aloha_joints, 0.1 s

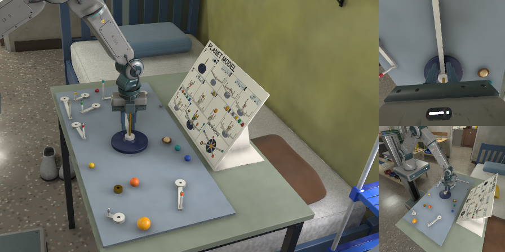R joints 6 48 13 103 -20 32 -65, 568 32 53, -1 -1 -100, 100 -9 -1, 22. Torso joints 582. Base. Camera 327 -1138 865, 31 77 -56, 95 -31 9
[0.112, 0.842, 0.235, 1.798, -0.348, 0.552, -1.131, 0.20, 0.582, 0.000, 0.000, 0.000]

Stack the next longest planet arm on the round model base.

[0.128, 0.777, 0.271, 1.800, -0.339, 0.619, -1.165, 0.27, 0.582, 0.000, 0.000, 0.000]
